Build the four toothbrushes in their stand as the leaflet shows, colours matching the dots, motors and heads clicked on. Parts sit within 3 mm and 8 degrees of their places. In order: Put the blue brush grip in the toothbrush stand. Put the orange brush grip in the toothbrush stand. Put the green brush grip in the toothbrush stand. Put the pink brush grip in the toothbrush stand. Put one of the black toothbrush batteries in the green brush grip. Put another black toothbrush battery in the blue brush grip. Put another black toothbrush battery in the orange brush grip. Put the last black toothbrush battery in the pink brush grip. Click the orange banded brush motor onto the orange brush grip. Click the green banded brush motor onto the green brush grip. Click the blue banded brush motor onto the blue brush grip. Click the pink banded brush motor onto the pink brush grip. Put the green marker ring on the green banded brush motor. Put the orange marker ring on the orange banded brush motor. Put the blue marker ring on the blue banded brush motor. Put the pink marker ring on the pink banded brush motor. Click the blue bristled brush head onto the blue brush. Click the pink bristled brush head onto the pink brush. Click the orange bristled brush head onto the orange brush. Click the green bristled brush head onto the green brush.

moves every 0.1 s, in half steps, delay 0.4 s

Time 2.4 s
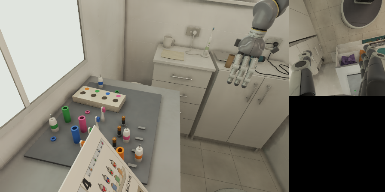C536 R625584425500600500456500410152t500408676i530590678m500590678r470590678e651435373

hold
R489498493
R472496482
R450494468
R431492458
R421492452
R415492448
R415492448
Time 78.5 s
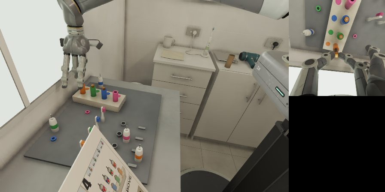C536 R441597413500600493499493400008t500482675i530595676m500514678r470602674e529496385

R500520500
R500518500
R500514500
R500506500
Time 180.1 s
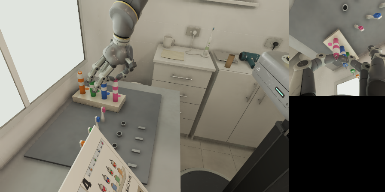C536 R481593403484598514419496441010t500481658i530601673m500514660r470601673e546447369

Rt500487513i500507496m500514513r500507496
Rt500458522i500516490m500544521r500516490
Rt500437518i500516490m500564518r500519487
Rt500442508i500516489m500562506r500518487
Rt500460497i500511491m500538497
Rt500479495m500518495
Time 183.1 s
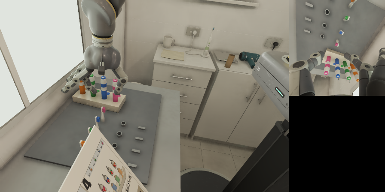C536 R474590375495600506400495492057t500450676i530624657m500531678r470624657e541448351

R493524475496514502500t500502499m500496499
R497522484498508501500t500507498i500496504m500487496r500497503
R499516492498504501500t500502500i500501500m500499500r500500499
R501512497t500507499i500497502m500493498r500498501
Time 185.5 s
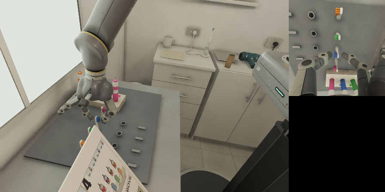C536 R470611361495600501402495518027t500473676i530625657m500524678r470625657e531462347

Rt500505500m500495500
Rt500505500m500495500
Rt500505500m500495500
Rt500505500m500495500
Rt500504498i500499501m500493497
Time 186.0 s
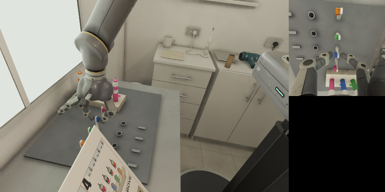C536 R470611361495600501402495518018t500478676i530625657m500519678r470625657e531462347

Rt500511495i500494505m500481491r500496503
Rt500518491i500493506m500471484r500492507
R500490500t500520490i500492506m500470484r500492507
R500470500t500520491i500492506m500470485r500492506
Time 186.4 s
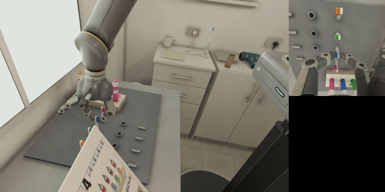C536 R470610361495600501402495518012t500482676i530625657m500516679r470625657e531462347

R501444502500498500500i500492506r500492506
R501420506500494500500i500492505r500492505
R499416518500486500500i500492505r500492505
R499426531500472500500i500492505r500492505
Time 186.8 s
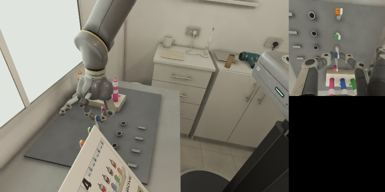C536 R470608361495600501402495518008t500483675i530616664m500515677r470617664e532460346

R498442540499464498500i500492505r500492505
R497454541499464498500i500492505r500492504
R497460541499462498500i500491504r500495503
R498466538500462500500
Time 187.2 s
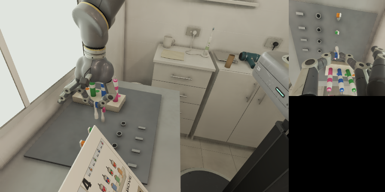C536 R470591365494600500400494505008t500483675i530607670m500515677r470607670e540449349

R497468541500464500500i500495502r500496502
R497472541500464500500r500498501
R497474541500462500500
R498474540502462499500r500499500
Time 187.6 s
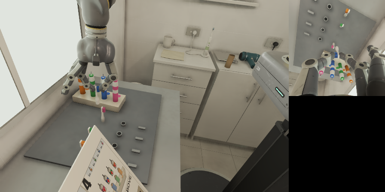C536 R470582373495600499402494480008t500483675i530598675m500515677r470600674e543446356

R498476540500464500500
R498478538500464500500
R497478543500464500500r500498501
R497478541500464500500
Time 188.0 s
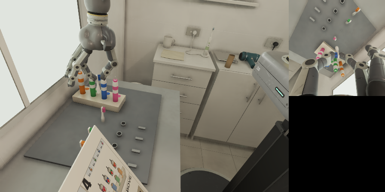C536 R469575383495600498414495450008t500483675i530595676m500515677r470598675e547444365

R498480540500464500500
R498482538500462500500
R498484538499462498500
R497484541500464500500
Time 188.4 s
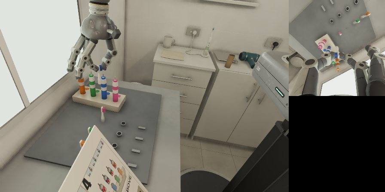C536 R469570392496600496431494427008t500483675i530595676m500515677r470596676e549445372

R498484538500464500500
R499484536500466500500
R498492529500474500500
R498502521502484499500
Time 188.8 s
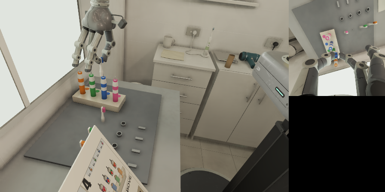C536 R468567399497600495452494412008t500483675i530595676m500515677r470595677e550446376

R500508509502492499500
R499510503
R500508500
hold
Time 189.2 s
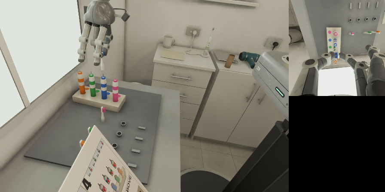C536 R468565407499600494473494404008t500483675i530595676m500515677r470595677e551448382

hold
hold
R500500500500498500500
hold
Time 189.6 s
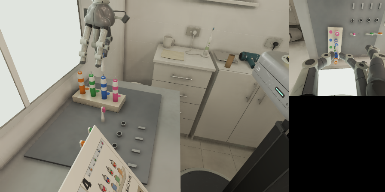C536 R468567407499600495475495403008t500483675i530595676m500515677r470595677e551450383

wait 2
R500504500
R500508500
R500510500
R500512500
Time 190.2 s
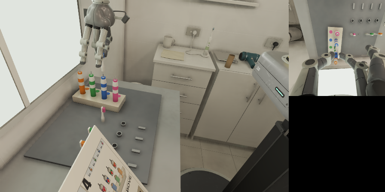C536 R468567407499600495476495403008t500483675i530595676m500515677r470595677e550450383

R500510500
R500508500
R500506500
R500504500
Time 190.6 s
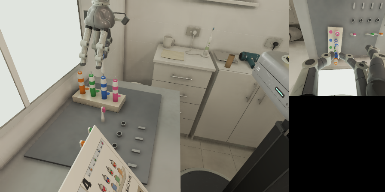C536 R468568407499600495476495403008t500483675i530595676m500515677r470595677e550450383

R500504500
R500504500
hold
hold
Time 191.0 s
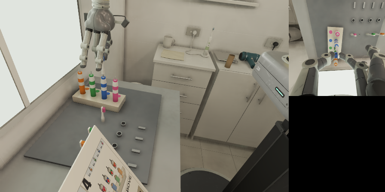C536 R468570407499600495476495403008t500483675i530595676m500515677r470595677e549451383

R500506500
R500512500
R500516500
R500518500
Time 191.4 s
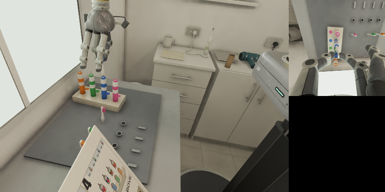C536 R468571407499600495476495403008t500483675i530595676m500515677r470595677e549452383

R502516499
R502516499
R502518499
R500518500
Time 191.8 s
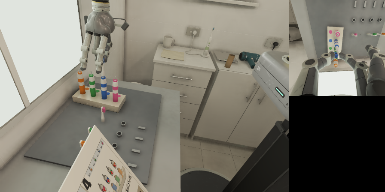C536 R468573407499600495476495403008t500483675i530595676m500515677r470595677e548453384

hold
hold
R502508499
R502506499
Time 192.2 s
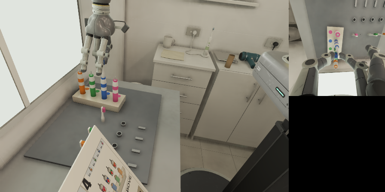C536 R468575407499600495476495403008t500483675i530595676m500515677r470595677e548453384

R500504500
R500502500
hold
hold
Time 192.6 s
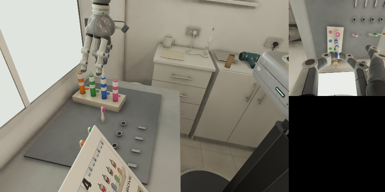C536 R468575407499600495476495403008t500483675i530595676m500515677r470595677e548453384

Rt500510496m500484493
R500500500t500501500m500499500
Rt500498500m500501500
R500496500t500497500m500502500
R502480499t500496500m500503500
R501464497500504500500t500494500i500509496m500506500r500509496
R502458490500512500500t500494500i500519490m500506500r500517491e511476480
R502464484500522500500i500520489r500521487e509474476
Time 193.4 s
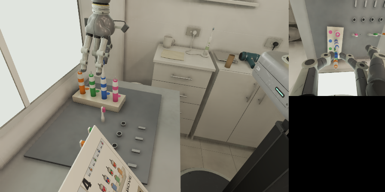C536 R468574407499600495476495403013t500481676i530595676m500517678r470595677e548453384

R504478479500528500500i500517489r500517488e507478477
R505492478500532500500i500512491r500514489
R505504478500534500500i500508493r500509492
R503508472500536500500i500506494r500506495
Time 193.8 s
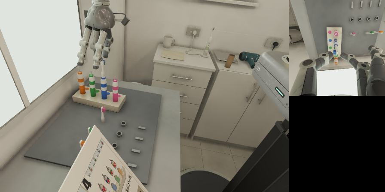C536 R468567406498600495470495405023t500476676i530607670m500522678r470606671e550450382

R506512473500536500500r500503497
R505516472500536500500i500505496
R506518473500536500500i500505496
R506520473500536500500
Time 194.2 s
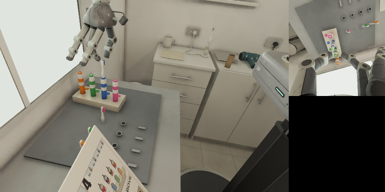C536 R469566400497600496444495417026t500474676i530620661m500524678r470623659e551445376

R506522473500536500500i500504497
R504524474500536500500
R506528473500536500500
R506528473500536500500
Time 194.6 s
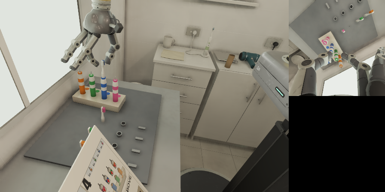C536 R470570394496600497423495437026t500474676i530623658m500524678r470624657e550444371

R506530473500536500500
R503532472498536501500
R506536473500536500500
R506538473500534500500
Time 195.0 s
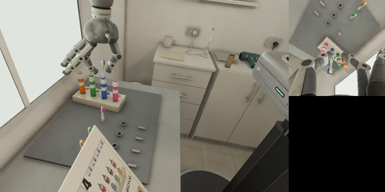C536 R471575389495600498410495458026t500474676i530624658m500524678r470624657e548444367

R506540473500534500500
R506542473500536500500
R504548474500534500500
R503552477501530502500
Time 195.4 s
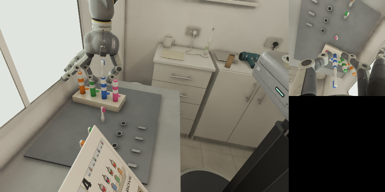C536 R472584382495600499401495488026t500474676i530624658m500524678r470624657e544447360

R503550483501522502500
R502542490500512500500
R501528497500506500500
R500514500
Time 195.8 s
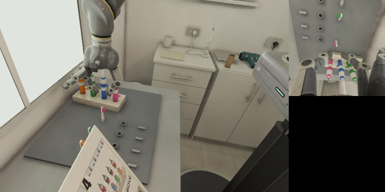C536 R473593378495600500401495511026t500474676i530624658m500524678r470624657e540450356

R500506500
hold
hold
hold
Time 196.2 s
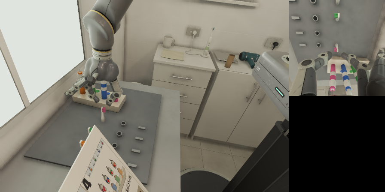C536 R473601376495600501402495520026t500474676i530624658m500524678r470624657e536456354

R500506500
R500516500
R500524500
R500528500
R500528500
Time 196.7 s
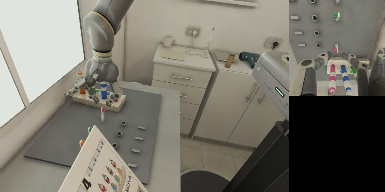C536 R473601376495600501402495520026t500474676i530624658m500524678r470624657e535456354

R500524500
R500520500
R500512500
R500504500
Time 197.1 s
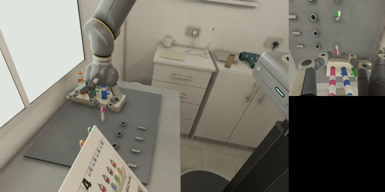C536 R473607376495600501402495520026t500474676i530624658m500524678r470624657e533460355

hold
hold
Rt500504500m500495500
hold
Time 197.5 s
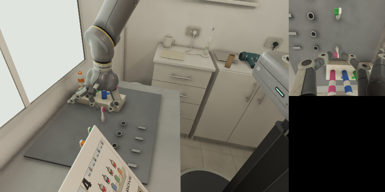C536 R473611376495600501402495520026t500474676i530624658m500524678r470624657e532462356

Rt500504500
Rt500504500m500495500
Rt500504500m500495500
Rt500504500
Rt500504500m500495500
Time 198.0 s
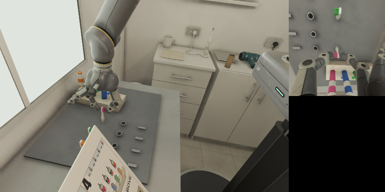C536 R473611376495600501402495520020t500477675i530624658m500520678r470624657e532462356

Rt500503499i500500499m500494498
Rt500510496i500497502m500483492r500496504
Rt500517492i500494505m500472485r500493506
R500492500t500519491i500493506m500470484r500493506
R500474500t500519491i500494505r500492506
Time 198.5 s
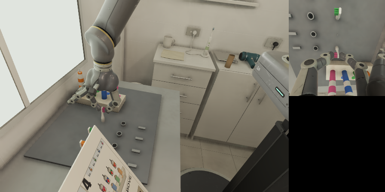C536 R473610376495600501402495520012t500480676i530624658m500516679r470624657e532462356

R501450502500498500500t500519492i500495504r500492506
R502428504500494500500i500495503r500492506
R504424509500486500500i500497502r500492505
R506436517500474500500i500498501r500492505
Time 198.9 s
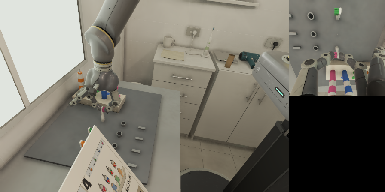C536 R473609376495600501402495520009t500482675i530614666m500514677r470618662e533460355

R506450524499466498500i500496503r500492505
R506458524499466498500r500492505
R506464524500466500500r500492504
R506468524500464500500i500501499r500495502
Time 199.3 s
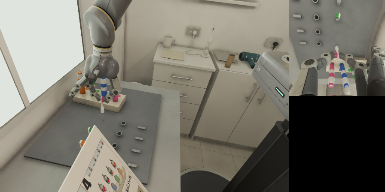C536 R473594377494600501401494512008t500482675i530609670m500514677r470609669e540450357

R506470524499464498500
R506472524501466497500r500496501
R508474523500466500500
R507474521500466500500
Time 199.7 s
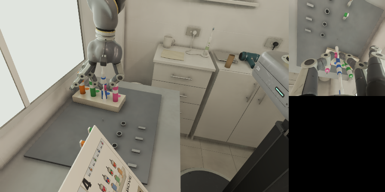C536 R475585382494600499401494485008t500482675i530605672m500514677r470599675e545445363

R509476525500466500500
R506476524500466500500
R506476524500466500500
R505476522500464500500
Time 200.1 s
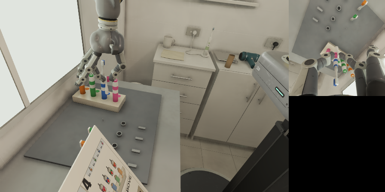C536 R476580386495600498408494462008t500482675i530603673m500514677r470595676e549443366

R508478523499466498500e510496513
R506480524499466498500
R505480522500466500500
R508480523500466500500
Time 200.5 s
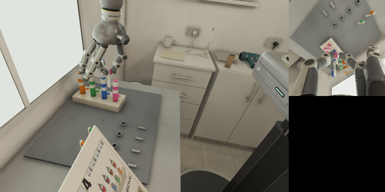C536 R478575392495600497421494439008t500482675i530603674m500514677r470594676e553441371

R508480523500466500500
R506480524500466500500
R505482522500466500500
R505484520500470500500
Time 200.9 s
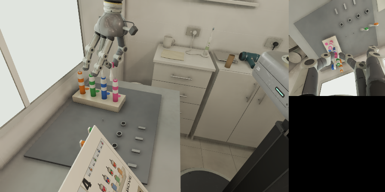C536 R479570397497600496440495420008t500482675i530603674m500514677r470594676e556440375

R505492515500478500500
R504502509500486500500
R502508504500492500500
R498510501
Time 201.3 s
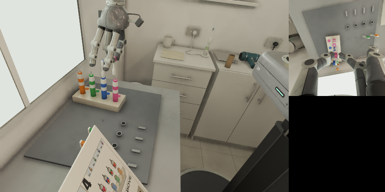C536 R481566401498600495464494407008t500482675i530603674m500514677r470594676e559439378

R500508500
hold
hold
R500500500
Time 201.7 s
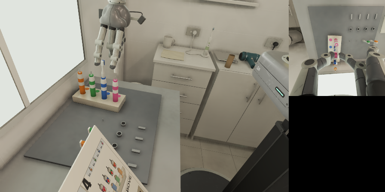C536 R482565404498600495476494403008t500482675i530603674m500514677r470594676e560440381

hold
hold
hold
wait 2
R499504498
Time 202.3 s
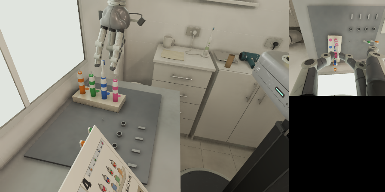C536 R482566404498600495476494403008t500482675i530603674m500514677r470594676e559440381

R499508498
R499512498
R500512500
R500510500
R500506500
R500504500
R500504500
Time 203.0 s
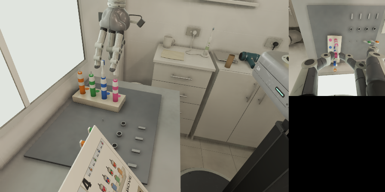C536 R482568404498600495476494403008t500482675i530603674m500514677r470594676e558442381

R500506500
hold
R502502499
hold
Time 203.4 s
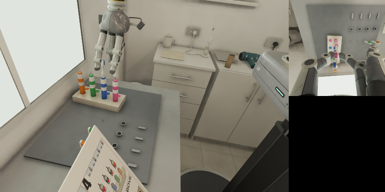C536 R482570404498600495476494403008t500482675i530603674m500514677r470594676e558442381

hold
hold
R500506500
R500512500
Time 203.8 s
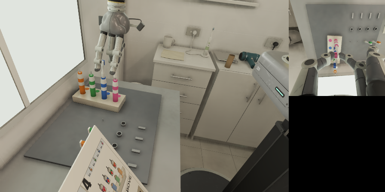C536 R482571404498600495476494403008t500482675i530603674m500514677r470594676e558442382

R500516500
R500518500
R500516500
R500516500
R500516500
